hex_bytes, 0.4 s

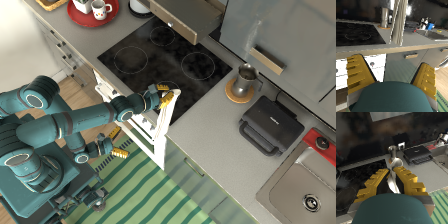R 31 942 547, 79 34 51, 54 -1 -84, 0. L -150 1252 479, 93 14 35, 35 0 -94, 87. Camera 2226, 3 89 45, 100 -3 0

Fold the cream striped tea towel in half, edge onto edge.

800800800800800800FFF800800800800800800000
